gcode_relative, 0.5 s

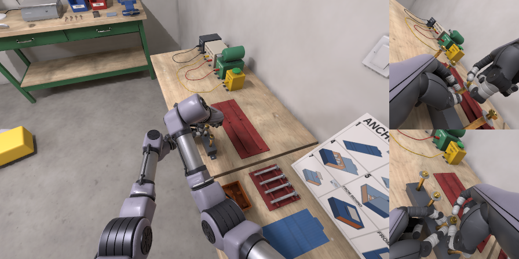R 656 -193 898, 0 1 -100, 57 -82 -1, 11, tips 15 28 108, 23 65 109, 5 43 74, -11 40 66, -27 38 59. L 663 -183 871, -24 -96 -16, -97 25 0, 4, tips 15 -37 124, 21 -56 125, 5 -55 125, -12 -43 56, -28 -41 51. Base. Head -16 52. Camera 233 -20 1457, 60 -17 -78, -27 -96 0

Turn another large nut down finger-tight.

T1 G91 G1 X3.3 Y-0.4 Z0.3 A0.1 B0.0 C57.5 S11.5
T2 G91 G1 X0.0 Y0.0 Z0.0 A0.0 B0.0 C0.0 S0.0
